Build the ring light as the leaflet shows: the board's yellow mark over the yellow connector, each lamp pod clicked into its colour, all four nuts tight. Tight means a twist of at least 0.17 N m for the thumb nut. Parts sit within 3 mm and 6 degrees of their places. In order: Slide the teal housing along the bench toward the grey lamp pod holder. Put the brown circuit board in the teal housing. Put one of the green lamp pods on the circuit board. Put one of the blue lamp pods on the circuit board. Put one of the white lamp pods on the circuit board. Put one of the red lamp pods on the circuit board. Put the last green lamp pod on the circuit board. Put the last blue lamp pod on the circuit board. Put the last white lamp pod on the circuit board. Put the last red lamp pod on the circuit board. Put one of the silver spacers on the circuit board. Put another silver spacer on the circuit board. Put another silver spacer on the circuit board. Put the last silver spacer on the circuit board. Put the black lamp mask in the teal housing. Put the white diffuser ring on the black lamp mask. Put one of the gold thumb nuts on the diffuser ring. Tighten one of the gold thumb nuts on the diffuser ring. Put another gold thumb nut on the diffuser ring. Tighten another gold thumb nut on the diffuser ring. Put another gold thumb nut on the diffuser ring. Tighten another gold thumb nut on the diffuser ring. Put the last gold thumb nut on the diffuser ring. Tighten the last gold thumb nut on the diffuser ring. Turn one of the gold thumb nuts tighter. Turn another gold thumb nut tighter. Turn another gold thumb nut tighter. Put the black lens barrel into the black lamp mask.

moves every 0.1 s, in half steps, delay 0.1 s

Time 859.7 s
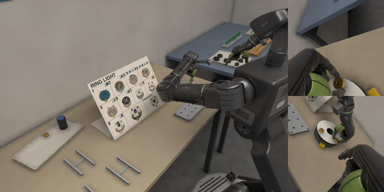C534 R635644544499600499402499520072t515488623i515605624m507544575r490540567l479539559e733617535 L577677559500600500477500403010t515471624i516436625m506456574r490460566l479461559e527644474

Lm500500497r500500497l500500497
Lt500494499m500500497r500500497
Lm500500497r500500497l501500498
Lm500500497r500500497l500499498
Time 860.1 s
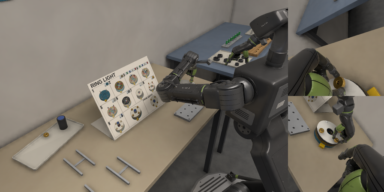C534 R635644544499600499402499520072t515488623i515605624m507544575r490540567l479539559e733617535 L577677559500600500477500403010t515470624i516436625m506456570r490460562l479461556e527644474

hold
Lm500500497r500499498l500499498
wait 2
Li500505499m500499498r499499499l500499499
hold
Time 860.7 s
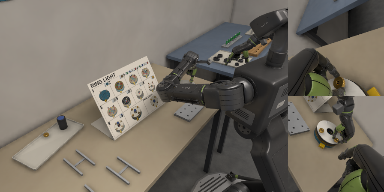C534 R635644544499600499402499520072t515488623i515605624m507544575r490540567l479539559e733617535 L577677559500600500477500403010t515470624i516436625m506455565r490459558l479459553e527644474

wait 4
Lm500500501r500500501l500500501
Lt500503500i500497500m500500502r500500502
Lt500505500i500495500m500500503r500501503l500501502
Lm500500503l501501502
Lt501502500i499498500r500500502
Lt502501500m500500502r500500502l501500502
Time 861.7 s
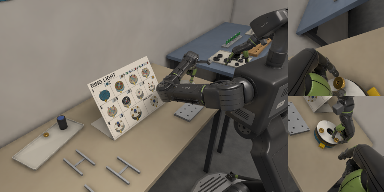C534 R635644544499600499402499520072t515488623i515605624m507544575r490540567l479539559e733617535 L577677559500600500477500403016t515474624i515431625m507455567r490459561l478459555e527644474

hold
Lt501497500i500503500m500500502
Lt500492499i501508499r500500501l500500501
Lt500488498i502512498
Lt498490498i502510498r500500501
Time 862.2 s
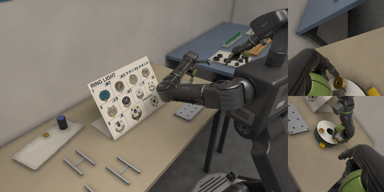C534 R635644544499600499402499520072t515488623i515605624m507544575r490540567l479539559e733617535 L577677559500600500477500403011t517471624i515435625m507455570r490459563l479460557e527644474

Lt497491498m500500501
Lt497491498i502509498
Lt496491498i503509498
Lt495490498i504510498r500500501
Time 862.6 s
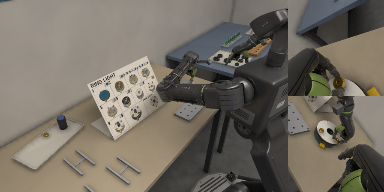C534 R635644544499600499402499520072t515488623i515605624m507544575r490540567l479539559e733617535 L577677559500600500477500403010t514470624i516436625m507455571r490459564l479460557e527644474

Lt495489498i505510497l500500501
Lt495487498i505511497
Lt497486498i504511497
Lt498487499
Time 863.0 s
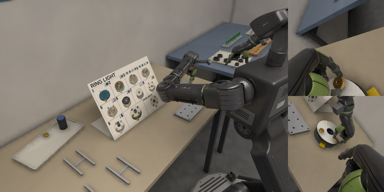C534 R635644544499600499402499520072t515488623i515605624m507544575r490540567l479539559e733617535 L577677559500600500477500403006t506468625i524440625m507455571r490459565l478460558e527644474

Lt496496500i503501501
Lt495499500i504498501
Lt495501499i505497500
Lt499503499i501496499
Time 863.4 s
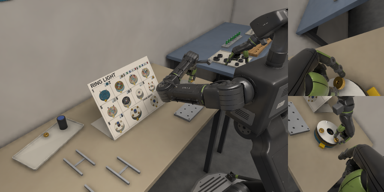C534 R635644544499600499402499520072t515488623i515605624m507544575r490540567l479539559e733617535 L577677559500600500477500403004t500466625i530440626m507455571r490459565l478460558e527644474

Lt506507500i494493500m500500501
Lt513508500i487492500
Lt515506500i485494500
Lt511501500i490499500
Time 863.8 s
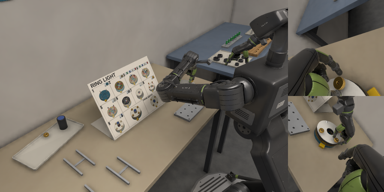C534 R635644544499600499402499520072t515488623i515605624m507544575r490540567l479539559e733617535 L577677559500600500477500403014t508473625i521432625m507455571r490459565l478460558e527644474

Lt506495499i497505499
Lt502490499i501510499
Lt501489498i502511498
Lt498491498
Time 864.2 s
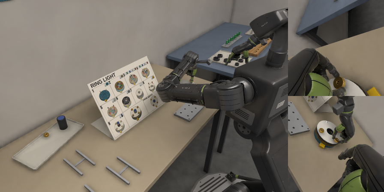C534 R635644544499600499402499520072t515488623i515605624m507544575r490540567l479539559e733617535 L577677559500600500477500403010t516470624i516435625m507455572r490459565l478460558e527644474

Lt497492498i501509498
Lt496491498i502509498
Lt495490498i504509498
Lt495489498i506510498
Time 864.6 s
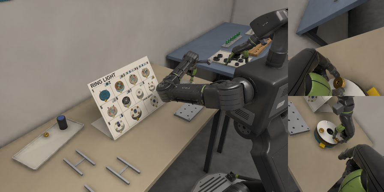C534 R635644544499600499402499520072t515488623i515605624m507544575r490540567l479539559e733617535 L577677559500600500477500403010t513470625i517436625m507455572r490459565l478460558e527644474

Lt495488498i505510498
Lt497487498i504511497
Lt498487498i502511497
Lt500487498
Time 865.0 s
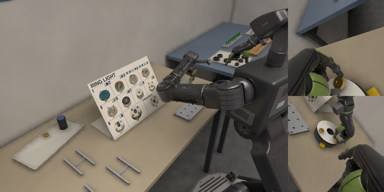C534 R635644544499600499402499520072t515488623i515605624m507544575r490540567l479539559e733617535 L577677559500600500477500403005t505468625i525440625m507455572r490459565l478460558e527644474

Lt495498499i503500500
Lt495501500i505497501
Lt496502500i503496501
Lt503505500i498493500
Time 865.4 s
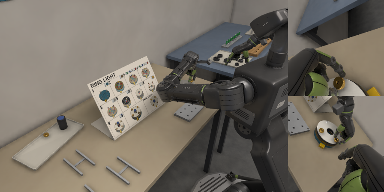C534 R635644544499600499402499520072t515488623i515605624m507544575r490540567l479539559e733617535 L577677559500600500477500403004t499467624i530440625m507455572r490459565l478460558e527644474

Lt511507500i490492500
Lt516507500i486493500
Lt513504500i488497500
Lt508498499i494503499
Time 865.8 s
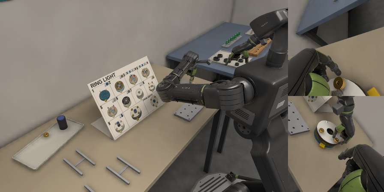C534 R635644544499600499402499520072t515488623i515605624m507544575r490540567l479539559e733617535 L577677559500600500477500403015t512474625i519432626m507455572r490459565l478460558e527644474

Lt503492499i499508499
Lt501489498i501511498
Lt498491498i501509498
Li501509498
Lt497491498i503509498
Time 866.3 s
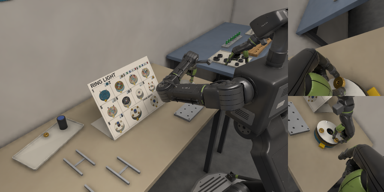C534 R635644544499600499402499520072t515488623i515605624m507544575r490540567l479539559e733617535 L577677559500600500477500403010t516470624i516436625m507455572r490459565l478460558e527644474

Lt496491498i504509498
Lt495490498i505510497
Lt495488498i505510497
Lt495487498i504511497
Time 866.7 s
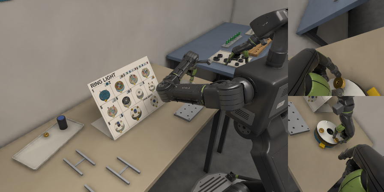C534 R635644544499600499402499520072t515488623i515605624m507544575r490540567l479539559e733617535 L577677559500600500477500403009t510470624i521437625m507455572r490459565l478460558e527644474

Lt497487499i503511498
Lt499487499i501510498
Lt496497499i503501500
Lt495500499i504497500
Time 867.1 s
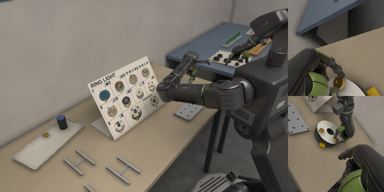C534 R635644544499600499402499520072t515488623i515605624m507544575r490540567l479539559e733617535 L577677559500600500477500403002t502466625i528442625m507455572r490459565l478460558e527644474

Lt495501499i504496500
Lt500504500i500495500
Lt508507500i493493500
Lt515508500i487492500
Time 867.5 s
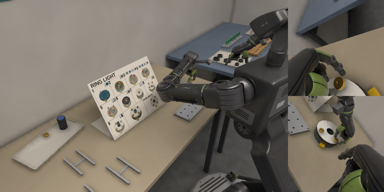C534 R635645544499600499402499520072t515488623i515605624m507544575r490540567l479539559e733617535 L577677560500600500477500403007t499468624i530437625m507455572r490459565l478460558e527644474

Lt515506500i486495500
Lt510501500i491500500
Lt505494499i497506499
Lt502489498i501511498
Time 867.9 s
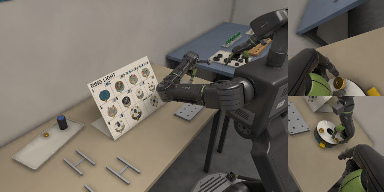C534 R635644544499600499402499520072t515488623i515605624m507544575r490540567l479539559e733617535 L577677559500600500477500403015t516474624i515432625m507455572r490459565l478460558e527644474

Lt498490498i501511498
hold
Lt497491498i502509498
Lt496491498i503509498
Lt495490498i505509498
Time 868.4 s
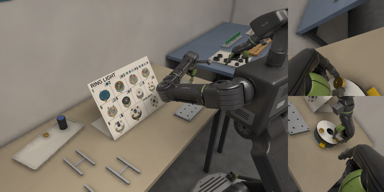C534 R635644544499600499402499520072t515488623i515605624m507544575r490540567l479539559e733617535 L577677559500600500477500403010t515470624i515436625m507455572r490459565l478460558e527644474

Lt495489499i506510498
Lt495488499i505511498
Lt497487498i504511497
Lt499487498i502511497
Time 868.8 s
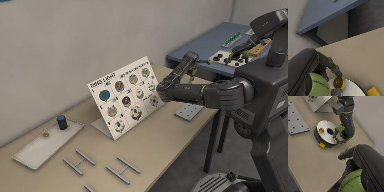C534 R635644544499600499402499520072t515488623i515605624m507544575r490540567l479539559e733617535 L577677559500600500477500403007t508469625i523439625m507455572r490459565l478460558e527644474

Lt496496499i503502500
Lt495498499i503499500
Lt494500500i504497500
Lt498502500i502496500
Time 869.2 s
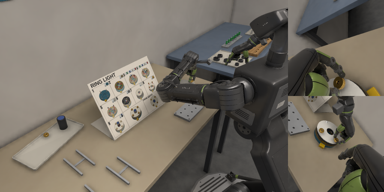C534 R635644544499600499402499520072t515488623i515605624m507544575r490540567l479539559e733617535 L577677559500600500477500403003t501466624i529441625m507455572r490459565l478460558e527644474

Lt505506500i496493500
Lt513508500i489492500
Lt516507500i485494500
Lt512503499i489498500
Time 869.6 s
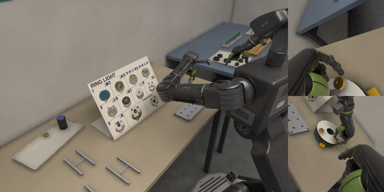C534 R635644544499600499402499520072t515488623i515605624m507544575r490540567l479539559e733617535 L577677559500600500477500403011t504471625i526434625m507455572r490459565l478460558e527644474

Lt506497499i495504500
Lt502491499i500509499
Lt501489498i501511498
L499498497t498491498i501509498
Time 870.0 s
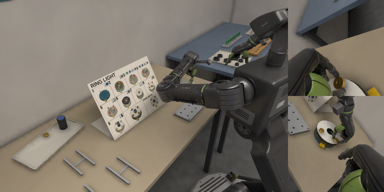C534 R635644544499600499402499520072t515488623i515605624m507544575r490540567l479539559e733617535 L577677559500600500477500403011t516471624i515435625m507455572r490459565l478460558e527644474

hold
Lt496491498i503509498
Lt496491498i505509497
Lt495489498i506510497
Lt495488498i505510497
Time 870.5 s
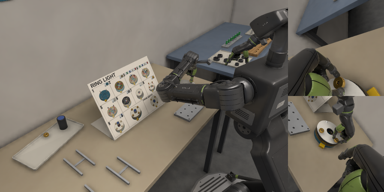C534 R635644544499600499402499520072t515488623i515605624m507544575r490540567l479539559e733617535 L577677559500600500477500403009t513470624i518436625m507455572r490459565l478460558e527644474

Lt496487499i503511498
Lt498487499i502511498
hold
Lt496497499i503501500
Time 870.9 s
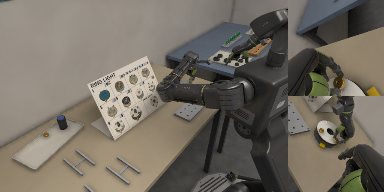C534 R635644544499600499402499520072t515488623i515605624m507544575r490540567l479539559e733617535 L577677559500600500477500403005t504467625i526440625m507455572r490459565l478460558e527644474

Lt495500499i505498500
Lt495501499i504496500
Lt501505500i499494500
Lt509508500i491492500
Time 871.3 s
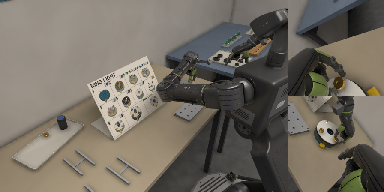C534 R635644544499600499402499520072t515488623i515605624m507544575r490540567l479539559e733617535 L577677559500600500477500403004t499466624i531440625m507455572r490459565l478460558e527644474

Lt515508500i486493500
Lt515505500i487495500
Lt509499500i493502500
Lt504493499i498508499
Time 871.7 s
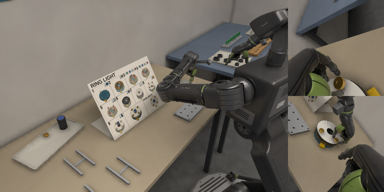C534 R635644544499600499402499520072t515488623i515605624m507544575r490540567l479539559e733617535 L577677559500600500477500403016t513474624i517431625m507455572r490459565l478460558e527644474

Lt501489498i501512498
Lt498490498i501510498
L499498497
Lt497491498i503509498
Lt496491498i504509498
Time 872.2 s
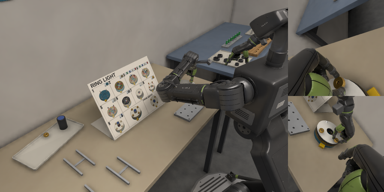C534 R635644544499600499402499520072t515488623i515605624m507544575r490540567l479539559e733617535 L577677559500600500477500403010t515470624i515436625m507455572r490459565l478460558e527644474

Lt495490498i505510497
Lt495489498i505510497
Lt496488498i505511497
Lt497487499i503511498
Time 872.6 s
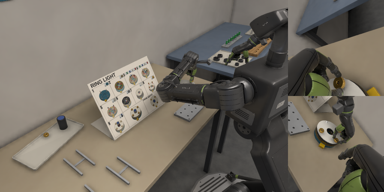C534 R635644544499600499402499520072t515488623i515605624m507544575r490540567l479539559e733617535 L577677559500600500477500403008t509470624i521437625m507455572r490459565l478460558e527644474

Lt499487499i501511498
Lt496496500i503502500
Lt495499499i504498500
Lt495501499i504497500
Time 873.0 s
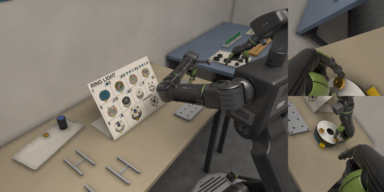C534 R635644544499600499402499520072t515488623i515605624m507544575r490540567l479539559e733617535 L577677559500600500477500403003t502466625i528442625m507455572r490459565l478460558e527644474

Lt499503500i501495500
Lt506507500i494493500
Lt513508500i487492500
Lt516506500i486494500
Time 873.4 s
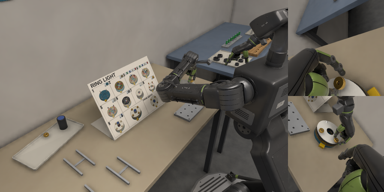C534 R635645544499600499402499520072t515488623i515605624m507544575r490540567l479539559e733617535 L577677559500600500477500403008t501469625i529436625m507455572r490459565l478460558e527644474

Lt511502500i490499500
Lt506495499i497505499
Lt502490498i500510498
Lt500489498i501511498
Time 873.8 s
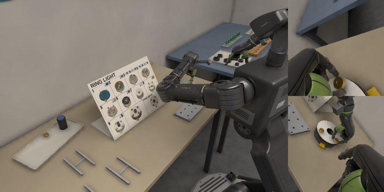C534 R635644544499600499402499520072t515488623i515605624m507544575r490540567l479539559e733617535 L577677559500600500477500403014t516473624i515433625m507455572r490459565l478460558e527644474

Lt498491498
Lt497492498i502509498
Lt496491498i503509498
Lt496490498i505509498
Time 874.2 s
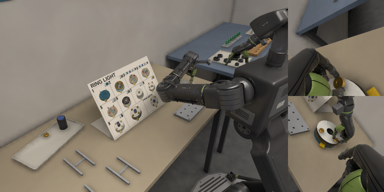C534 R635644544499600499402499520072t515488623i515605624m507544575r490540567l479539559e733617535 L577677559500600500477500403010t515470624i516436625m507455572r490459565l478460558e527644474

Lt495489498i506510497
Lt495488498i505511497
Lt496487498i503511497
Lt498487499i502511498
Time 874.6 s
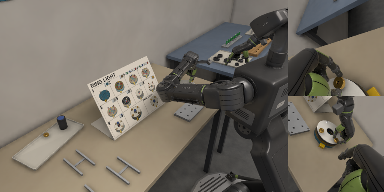C534 R635644544499600499402499520072t515488623i515605624m507544575r490540567l479539559e733617535 L577677559500600500477500403007t507469624i524439625m507455572r490459565l478460558e527644474

hold
Lt496498499i504500500
Lt495501499i505497500
Lt496502499i503495500
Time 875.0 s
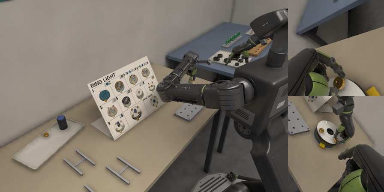C534 R635644544499600499402499520072t515488623i515605624m507544575r490540567l479539559e733617535 L577677559500600500477500403003t501466625i529442625m507455572r490459565l478460558e527644474

Lt502505500i497493500
Lt511508500i490492500
L501498496t516507500i485493500
Lt514504500i488497500
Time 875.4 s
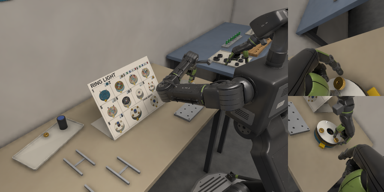C534 R635644544499600499402499520072t515488623i515605624m507544575r490540567l479539559e733617535 L577677559500600500477500403013t506472624i524433625m507455572r490459565l478460558e527644474

Lt508498500i494503500
Lt503492499i499509499
Lt500489498i501512498
Lt498491498
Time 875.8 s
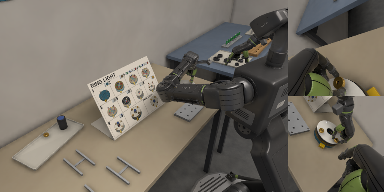C534 R635644544499600499402499520072t515488623i515605624m507544575r490540567l479539559e733617535 L577677559500600500477500403011t517471624i515435625m507455572r490459565l478460558e527644474

Lt497492498
Lt497491498i503509498
Lt496491498i505509498
Lt495490498i506510497
Lt495489498i505511497
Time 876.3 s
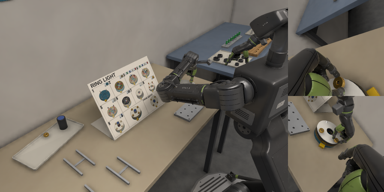C534 R635644544499600499402499520072t515488623i515605624m507544575r490540567l479539559e733617535 L577677559500600500477500403010t513470624i518436625m507455572r490459565l478460558e527644474

Lt496487499i504511498
Lt497487499i502511498
Lt499487499i501510498
Lt496497499i503501500
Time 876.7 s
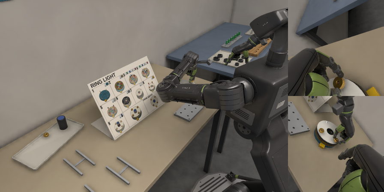C534 R635644544499600499402499520072t515488623i515605624m507544575r490540567l479539559e733617535 L577677559500600500477500403004t505467625i526441625m507455572r490459565l478460558e527644474

Lt495500499i504498500
Lt495501499i504496500
Lt500504500i500494500
Lt508508500i493492500
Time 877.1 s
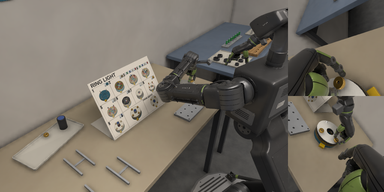C534 R635644544499600499402499520072t515488623i515605624m507544575r490540567l479539559e733617535 L577677559500600500477500403003t499466624i530440625m507455572r490459565l478460558e527644474

Lt514508500i486493500
L499498497t515506500i486495500
Lt510500500i492501500
Lt505494499i498506499
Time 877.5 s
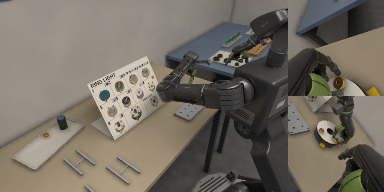C534 R635644544499600499402499520072t515488623i515605624m507544575r490540567l479539559e733617535 L577677559500600500477500403016t512474624i518431625m507455572r490459565l478460558e527644474

Lt502489498i501511498
Lt498490498i501511498
hold
Lt497491498i502509498
